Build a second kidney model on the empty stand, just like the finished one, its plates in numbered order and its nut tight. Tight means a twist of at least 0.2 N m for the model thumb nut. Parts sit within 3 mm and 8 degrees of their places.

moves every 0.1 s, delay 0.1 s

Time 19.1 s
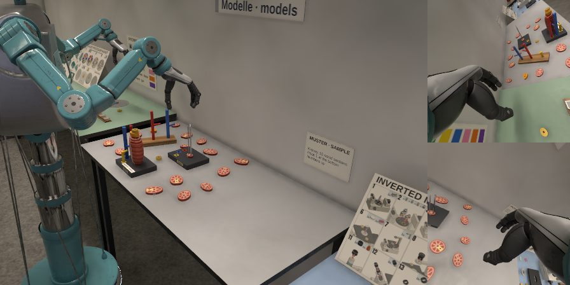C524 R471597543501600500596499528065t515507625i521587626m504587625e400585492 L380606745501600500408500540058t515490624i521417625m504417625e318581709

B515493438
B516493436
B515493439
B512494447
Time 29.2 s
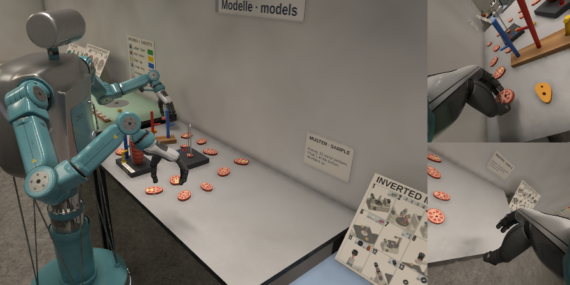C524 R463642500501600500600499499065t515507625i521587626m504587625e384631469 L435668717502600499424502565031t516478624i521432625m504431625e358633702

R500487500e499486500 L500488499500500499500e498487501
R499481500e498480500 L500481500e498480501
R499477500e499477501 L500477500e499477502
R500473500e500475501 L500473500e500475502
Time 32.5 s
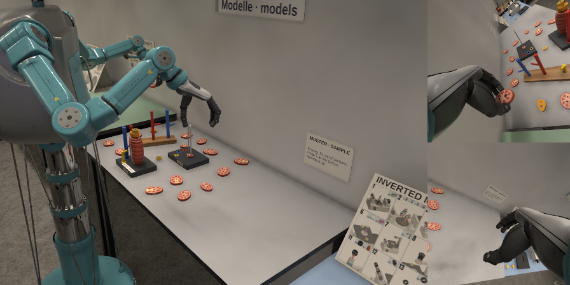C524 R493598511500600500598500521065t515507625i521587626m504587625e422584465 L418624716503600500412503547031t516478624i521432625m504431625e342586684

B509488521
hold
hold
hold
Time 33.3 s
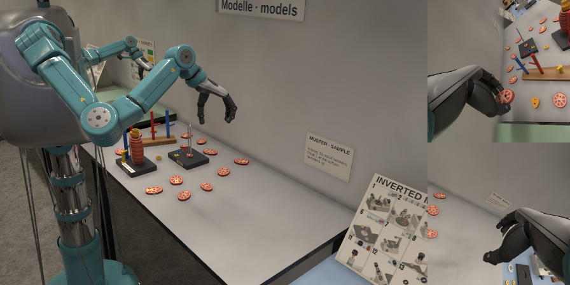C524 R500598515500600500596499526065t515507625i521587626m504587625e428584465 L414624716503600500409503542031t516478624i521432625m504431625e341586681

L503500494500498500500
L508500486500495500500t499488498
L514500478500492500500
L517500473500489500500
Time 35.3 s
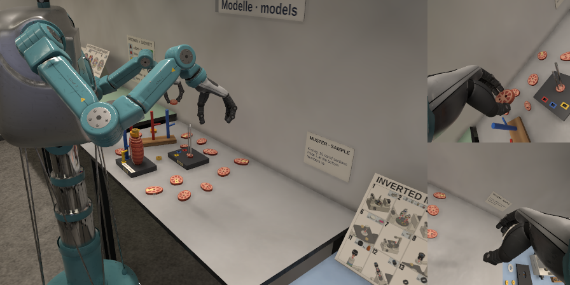C524 R500598515500600500596499526065t515507625i521587626m504587625e429584465 L456625647504600501411504455031t515478624i521432625m504432625e369611641

L523501463500486500500t501488498i500507499m500505499e531489498
L523502463500485500500t500494499m500503500e534488494
L522502465500486500500t499507503i500496502m500499502e532489483
L521502467500487500500t499504503i500500502m500502502e527491473
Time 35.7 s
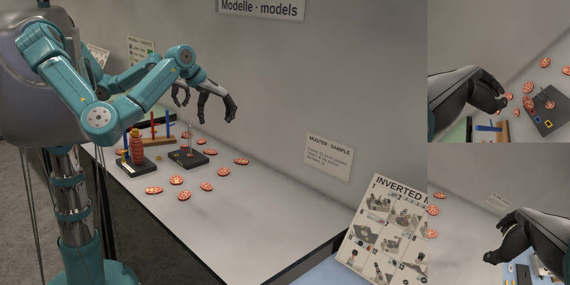C524 R500598515500600500596499526065t515507625i521587626m504587625e429584465 L466625631504600502423504436009t516464622i521441624m504438624e383606637

L517501471500490499500t499502502m500503501
L512501478500492499500t500496500i500505500m500505500
L507501487500495500500t500494500i500506500m500506500
L504500493500497500500t500495500i500506500m500506500
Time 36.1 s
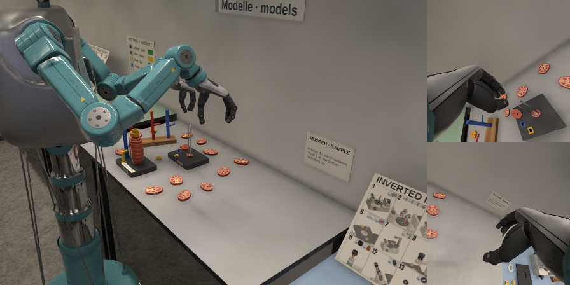C524 R500598515501600500596499526065t515507625i521587626m504587625e428584465 L472626620504600503433505426010t515466624i521442626m504441626e390604627

L502500497t500496500i500506500m500506500
Lt500495500i500505500m500506500
Lt500495500
Lt499495500
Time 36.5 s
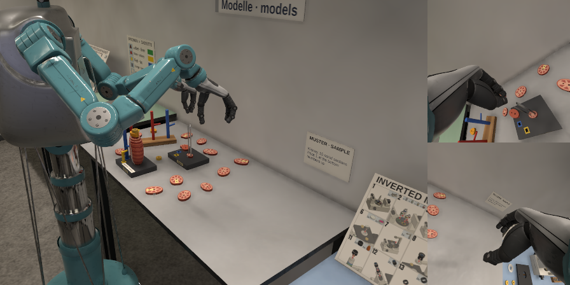C524 R500598515500600500596499526065t515507625i521587626m504587625e428584465 L473626619504600503434505425000t516461625i521448626m504448626e391603626

L500500501500501500500t500498499i500502499m500501499
L499500503500503500500t500499499i500499500m500499499
L497501505500506500500i500496501
L496502508499509500500t500504499i500491500m500492500
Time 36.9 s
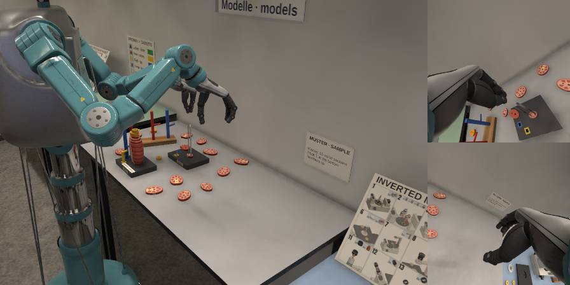C524 R500598515500600500596499526065t515507625i521587626m504587625e428584465 L473626619504600503432505427000t515461625i521450625m504449625e390604628

L496504511500511500500t501500500i500495501m500497501
L496504514500514501500t500506500i500493499m500493500e489502528
L495505516500516501500t500502500i500497499m500497500e489498536
L494504516500517500500t500507500i500493499m500492500e487498534
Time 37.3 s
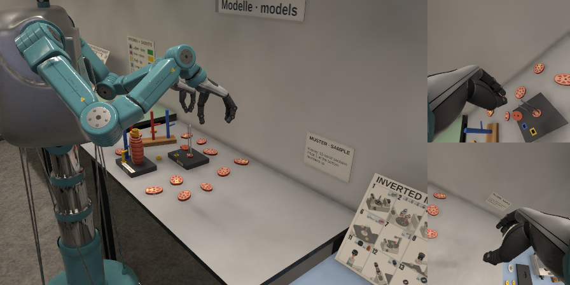C524 R500598515500600500596499526065t515507625i521587626m504587625e428584465 L471627624504600502420504441006t515464624i521443626m504443625e385605639

L494505515500517500500t500502500i500498500m500498500e485499528
L494505515500516501500t500506500i500493500m500494500
L496504516500516501500t500503500i500497500m500498500
L496506516500517500500t500508500i500492500m500493500
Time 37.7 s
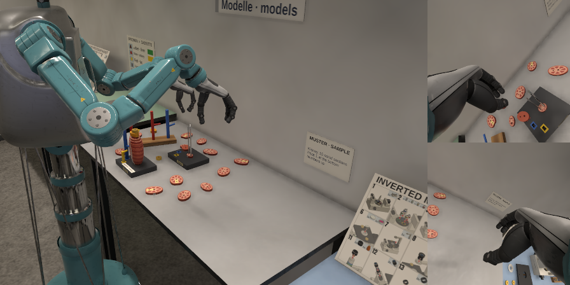C524 R500598515500600500596499526065t515507625i521587626m504587625e428584465 L468629631503600502408504462017t515469624i521437625m504437625e379604650

L496509516499517500500t500502500i500498500m500498500
L495520515500515501500t500507500i500494500m500493500
L496530513500513501500t500502500i500498500m500498500
L497539508500509500500t500507500i500493500m500493500
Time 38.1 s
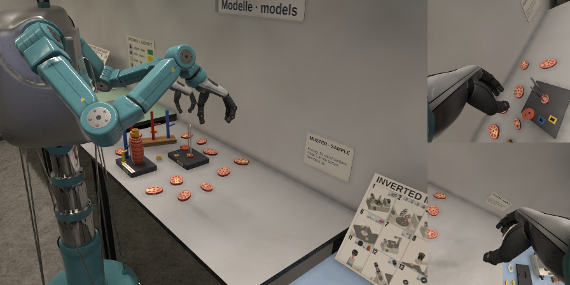C524 R500598515501600500596499526065t515507625i521587626m504587625e428584465 L467636637503600501401503485029t515475624i521431625m504431625e373602658

L498543504500505500500t500511500i500489500m500489500
L499545502t500511500i500489500m500489500
L500545501
L501542500
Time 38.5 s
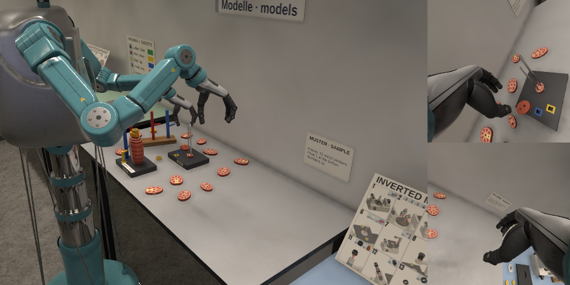C524 R500598515500600500596499526065t515507625i521587626m504587625e429584465 L466654639502600501400502491050t515485624i521420625m504420625e370605655

L501538501
L500531500
L499524500
L500515500
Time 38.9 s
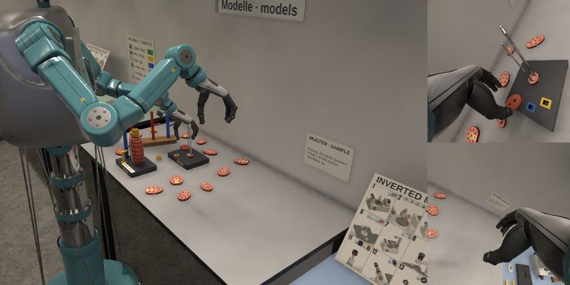C524 R500598515500600500596499526065t515507625i521587626m504587625e429584465 L466669639502600501400502491053t515487624i521419625m504419625e371607651

L500508500
L500503500
hold
L500500500
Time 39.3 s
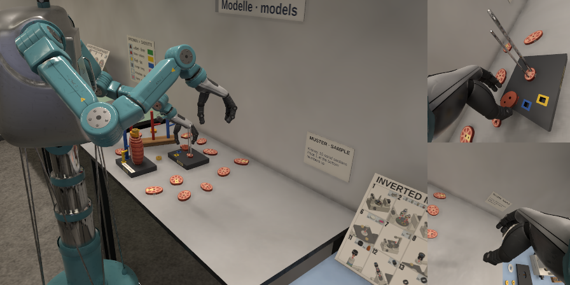C524 R500598515501600500596499526065t515507625i521587626m504587625e429584465 L466672639502600501400503491053t515487624i521419625m504419625e371607650

hold
L500501500t500498500i500501500
L500505500t500499500m500501500
L500509499t500498500i500503500m500503500
L500512499t501496500i500502500m500501500
L500512498500499499500t500499500m500502500
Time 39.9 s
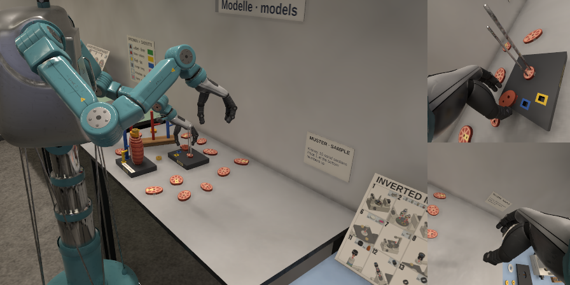C524 R500598515500600500596499526065t515507625i521587626m504587625e429584465 L466675639502600501400503491050t515486624i521421625m504420625e372607649

L500510499t500497500i500502500
L500506500t500501500i500501500
hold
L499504500
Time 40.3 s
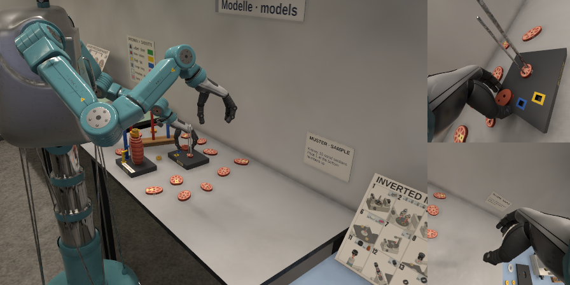C524 R499598515501600500596499526065t515507625i521587626m504587625e428584465 L466678639503600501401503490048t515485624i521422625m504422625e373608647

hold
hold
L499503500500500500500t500497500i500502500m500503500
Lt500495500i500505500m500505500
L499503501m500505500
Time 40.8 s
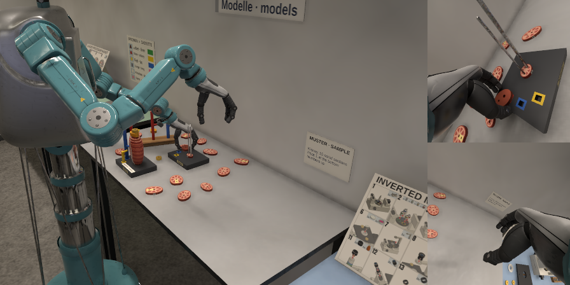C524 R500598515501600500596499526065t515507625i521587626m504587625e429584465 L466678639503600501401503490045t515485624i521424625m504424625e373608648

Li500505500m500505500
Lt500495500i500505500m500505500
Li500505500m500505500
Lt500495500i500505500m500505500
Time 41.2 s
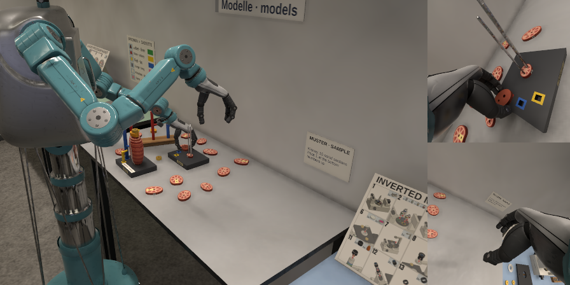C524 R500598515501600500596499526065t515507625i521587626m504587625e429584465 L466678639503600501401503490038t515483624i521431625m504431625e373608648

Lt500494500i500505500m500505500
Li500505500m500505500
Lt500498500i500505500m500505500
L499503500t501495499i500501499m500501499
L499502500t501490499i500503499m500501499
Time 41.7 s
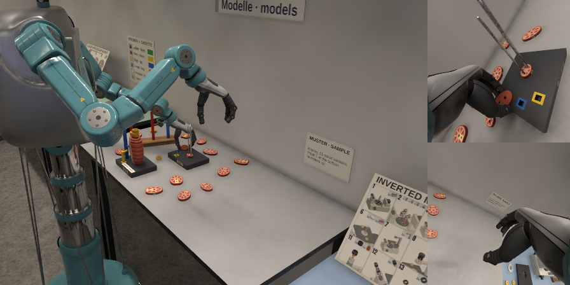C524 R500598515501600500596499526065t515507625i521587626m504587625e429584465 L466678639503600501401503490033t515483625i521435626m504435626e373608648

L498501500
Lt501489499i500504499m500503499
Li500506499m500504499
hold
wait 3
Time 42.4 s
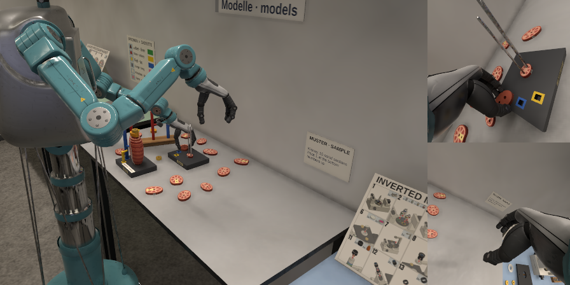C524 R500598515501600500596499526065t515507625i521587626m504587625e429584465 L466678639503600501401503490031t515481625i521435626m504435626e372608648

hold
L500500500
L500498501
L500496501
L500493500
L500492500
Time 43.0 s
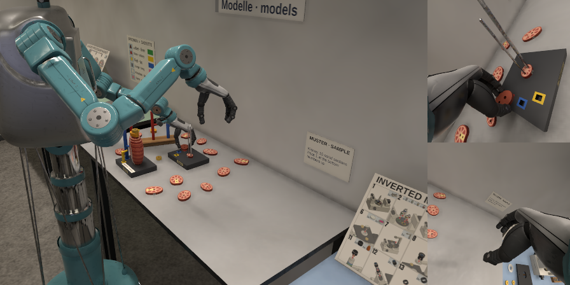C524 R500598515500600500596499526065t515507625i521587626m504587625e429584465 L466676639503600501401503490031t515481625i521435626m504435626e372608648

L500491500
L500492501
L500492501
L500494500
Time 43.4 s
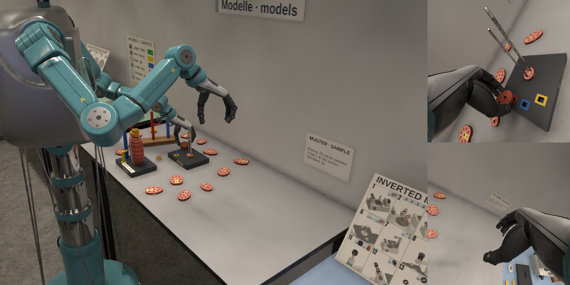C524 R500598515500600500596499526065t515507625i521587626m504587625e429584465 L466672639503600501401503490031t515481625i521435626m504435626e371607650

L500496500
hold
hold
hold
R499501503502501502500 L500494500
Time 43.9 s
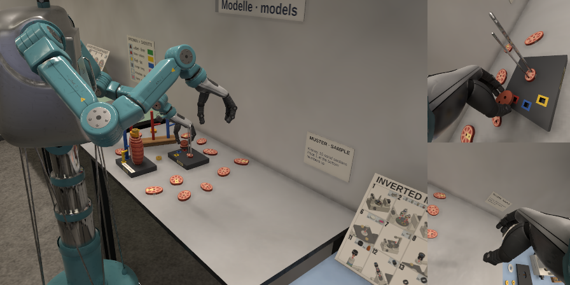C524 R500598515500600500596499526065t515507625i521587626m504587625e429584465 L466671639503600501401503490031t515481625i521435626m504435626e371607650

R498501506503501505500 L500486499
R497502510505501508500 L500479500e498496510
R497503513507502510500t500499500m500501500 L499474500
R496503515508503511500 L499467500
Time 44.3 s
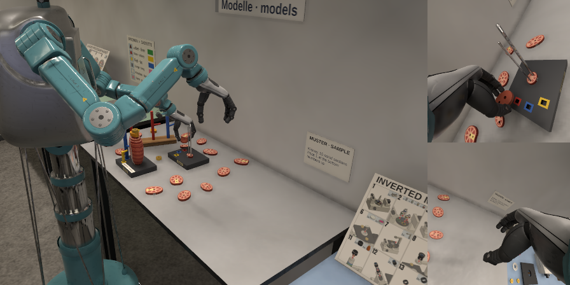C524 R498598518492599506597506525065t515507625i521587626m504587625e431584469 L466665639503600501401503490031t515481625i521435626m504435626e370606653

R496503516509503513500 L500462500
R495504517510504514500 L501461500
R495504517510504514500i500501500 L501462500
R495504517510503513500 L500462498499500500500
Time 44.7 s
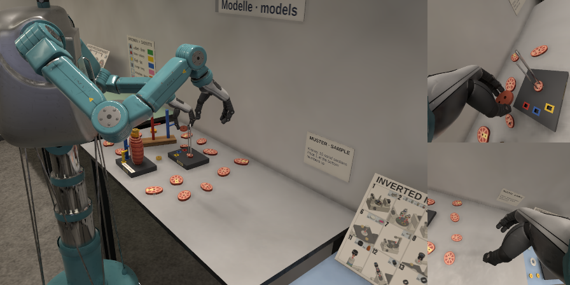C524 R496600526474594520595522522066t515506625i521587626m504588625e434585475 L466649639503600501401503490031t515481625i521435626m504435626e370604657

R495504517510503513500 L500462496498500499500
R495504517510503514500 L500463491495500497500
R495503517510504514500 L500467486492500495500
R494504517509504513500 L500474483490501494500
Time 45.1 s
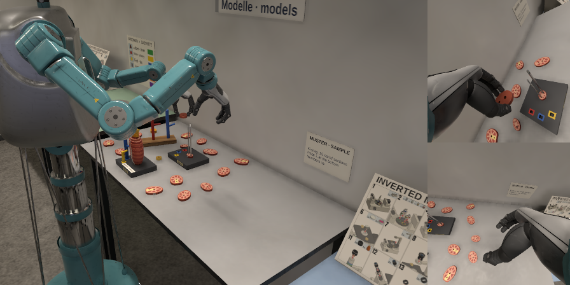C524 R493601534457583535590537522067t515506625i521588626m504588625e436587481 L466633636507600496401506490031t515481625i521435626m504435626e371602659

R493505517509503513500 L500481481489501493500
R493505517510503514500 L499485479488500492500
R494504517510504514500t500499500i500501500m500501500 L499486479488500492500
R494505517510504513500 L499487479488500492500
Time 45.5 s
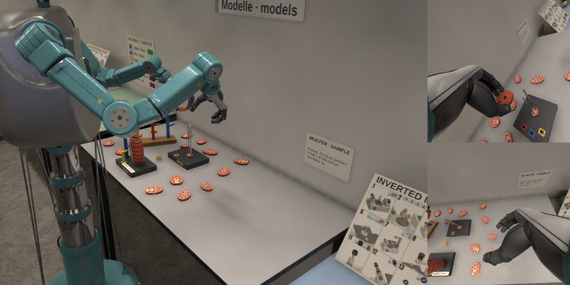C524 R490602541444567549582552524067t515506625i522588626m504588625e436589487 L466625627517596480402515489031t515481625i521435626m504435626e368605657

R494505517510503513500 L500487479488500492500
R494505517510503514500 L500486479488501492500
R493505517509503514500 L500486480489501492500
R492506517509503514500 L500487480488500492500
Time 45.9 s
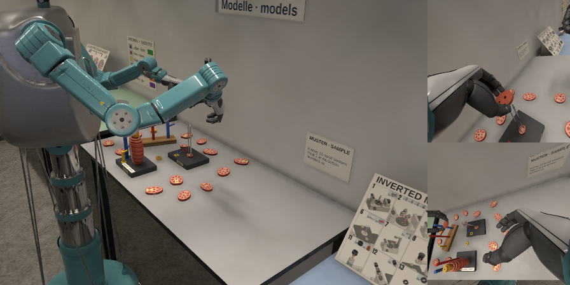C524 R487603549435547560572563529068t515505625i522589626m504589625e436591492 L466618618528589463404524486031t515481625i521435626m504435626e364608654

R492506517510504513500 L500487479488500492500t499490498
R492507517510504513500 L500487479488500491500
R491507517510503514500t500499500i500501500m500501500 L500487479488500491500
R492505518510503514500 L499488479488500492500
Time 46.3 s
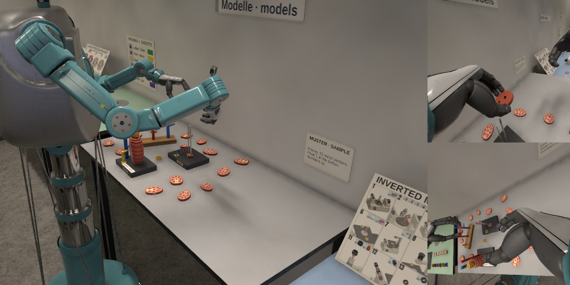C524 R483605557431524568560572535068t515505625i522589626m504589625e433595497 L467612608538577449408533481031t514481624i521435626m504434626e361611648

R493505519509504514500 L499488479489501492500
R493506519509504513500 L499488479489501492500
R493506519510503513500e493506509 L500489479488500492500t501491499
R492506518510503514500e494505505 L500490482490500493500
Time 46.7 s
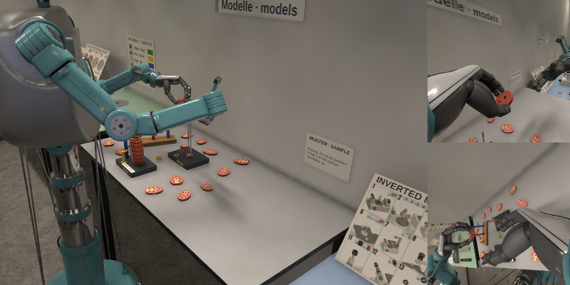C524 R480607565432500573546577543070t515505625i522589626m504589625e430598502 L467607599546563437412540476031t514481624i521435626m504434626e358614641

R492507518510504514500e493506504 L500492485492500494500
R492507518510504514500e492507504 L500494489494500496500
R492506518509504514500t500499500m500501500e492507504 L500496493495500497500
R491506518509503513500e492507504 L500498496
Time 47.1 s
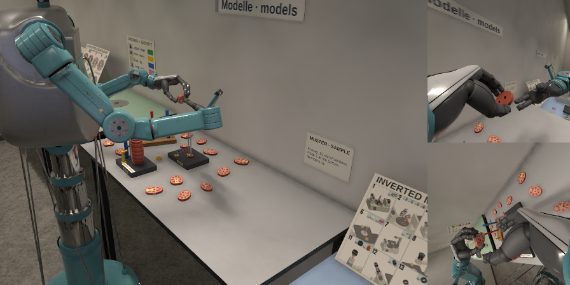C524 R477608573439475575533578553070t515505625i522589626m504589625e427600504 L467603593550551431415544471031t514481624i521435626m504434626e356615637

R492505518510503513500e492506506
R493505516508503512500e492506508
R493504514506503510500e492505509 Lt502490498i499506498
R495503511505502507500e493504508
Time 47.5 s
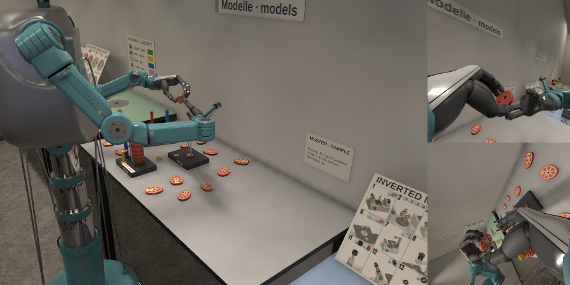C524 R474610580448455573521576562071t515504625i522589626m504590625e424603507 L467603592551550430415544470031t514481624i521435626m504434626e356615637

R497502507504501505500
R499501503
hold
R500500500
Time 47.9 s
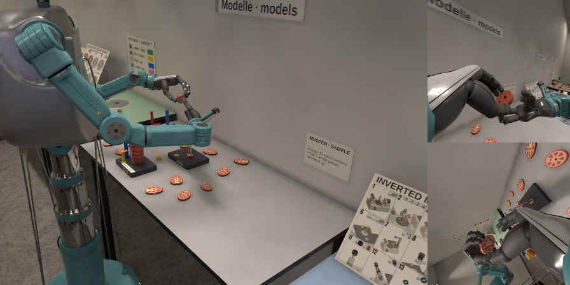C524 R473610583452449571517574565071t515504625i522589626m504590625e423603509 L467603592551550430415544470031t515481624i520435625m504435626e356615637

hold
hold
R499499502
R497497504500500501500m500499500
R495496507501500502500t500502500i499499500
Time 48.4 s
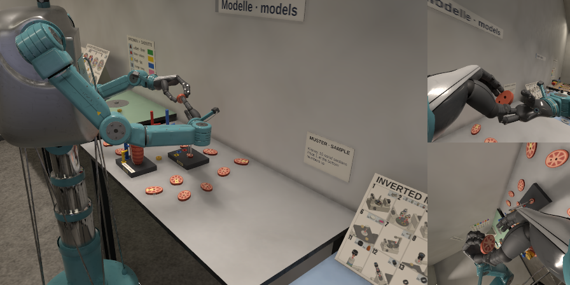C524 R472609583452449571517574565071t515504625i522589626m504590625e423604509 L467603592551550430415544470031t515481624i520435625m504435626e356615637

R494495508501500502500t500501500
R493494510501500502500t500502500i500499500
R492494510501500502500t500506500i500496500m500497500e494504500 Lt500491499
R493495509501500502500t500500499i500501500m500499500e496503498
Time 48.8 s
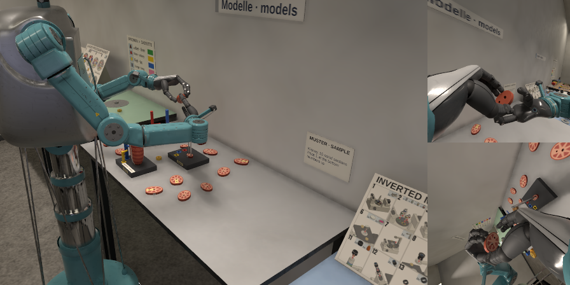C524 R470607587454446571515574566067t515506625i521588626m504589625e420605510 L467603592551550430415544470031t515481624i520435625m504435626e356615637

R495496506501500502500t500505500i500497500m500497500e498501497
R497498504t500497500i500502500m500501500e499500497
R498499502e500500496
Re500500497
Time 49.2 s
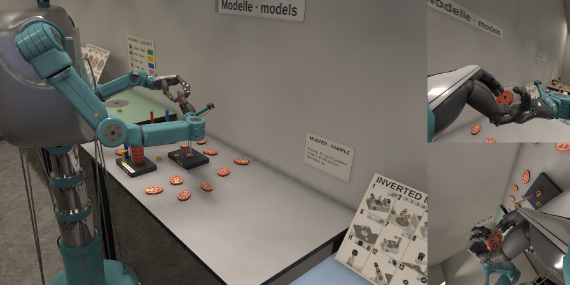C524 R468606589455445570513574566065t515508625i521587626m504588625e420605509 L467603592551550430415544470031t515481624i520435625m504435626e356615637

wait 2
Rt500502500i500499500m500497500
Rt500504500i500497500m500495500
Rm500495500
Rt500504500i500497500m500495500
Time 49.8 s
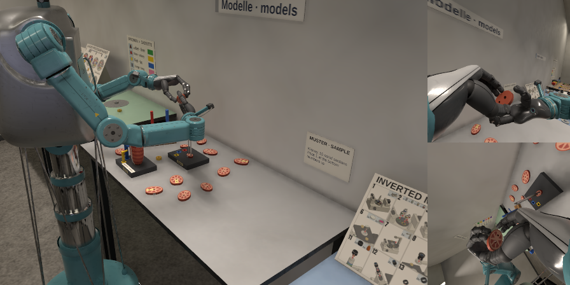C524 R468606589455445570513574566063t515508625i521587626m504585625e420606508 L467603592551550430415544470031t515481624i520435625m504435626e356615637

Rt500504500i500496500m500495500
Rt500504500m500495500
Rt500504500i500496500m500495500
Rt500504500i500496500m500495500
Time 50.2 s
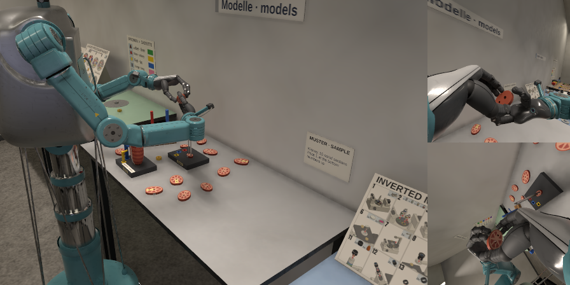C524 R468606589455445570513574566054t515512625i521583626m504579625e420606508 L467603592551550430415544470031t515481624i520435625m504435626e356615637

Rt500504500i500496500m500495500
Rt500499500i500495500m500495500
Ri500495500m501500500
Ri500498500m500501500
Rt500506499i500498499m500498499
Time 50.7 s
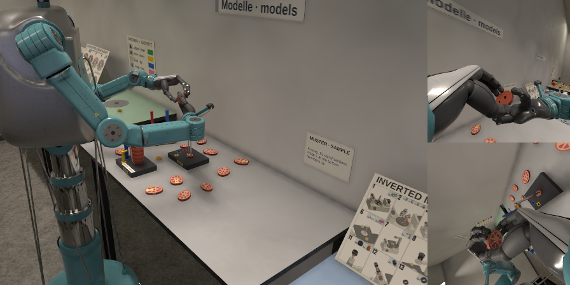C524 R468606589455445570513574566049t515512625i521577626m504576626e420606508 L467603592551550430415544470031t515481624i520435625m504435626e356615637

Rt500510499i500495499m500496499
Rt500511499i500494499m500495499
Ri500493499 Lt500493499i500504499
Lt500498500i500501500m500501500
Lt500501500i500499500m500499500
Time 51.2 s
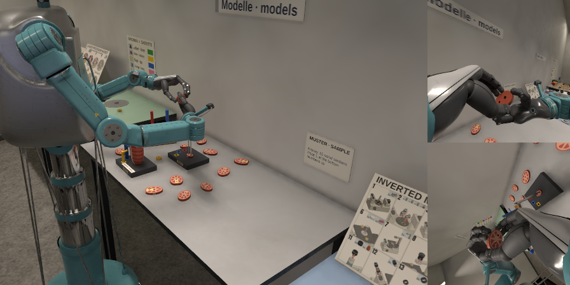C524 R468606589455445570513574566046t515515624i521577625m504574625e420606508 L467603592551550430415544470031t515481624i520435625m504435626e356615637

Lt500501500i500499500m500498500
Lt500502500i500498500m500498500
Lt500502500i500497500m500497500
Lt500505500i500493500m500493500
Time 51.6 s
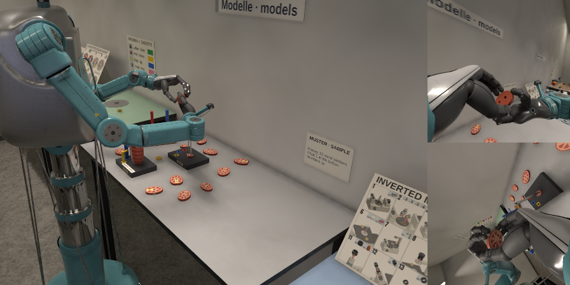C524 R468606589455445570513574566046t515515624i521577625m504574625e420605508 L467603592551550430415544470036t514484625i521432626m504432626e356615637

Lt500509500i500486500m500486500
Lt501506500
Lt501502500
Lt500498500m500498499
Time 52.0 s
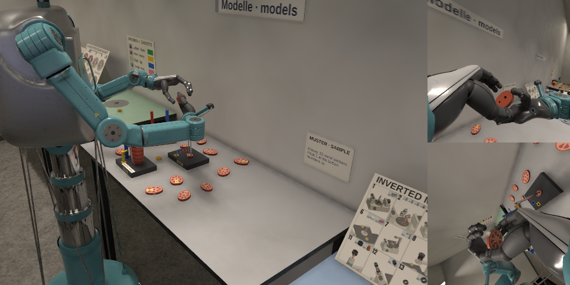C524 R468606589455445570513574566046t515515624i521577625m504574625e420606508 L467603592551550430415544470057t515490625i521419626m504418626e356615637

Lt500498500
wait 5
L498498503
L496496506
L493494509
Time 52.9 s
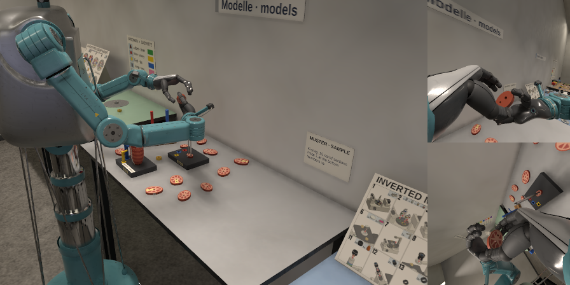C524 R468606589455445570513574566046t515515624i521577625m504574625e420605508 L466602593551550430415544470055t515489625i521419626m504418625e356615638

R501500500 L491492512
R503503496500500499500 L490491515501500500500
R505506493500500497500 L490491518502500501500
R503505497500499493500t502510499 L492495520503499502500
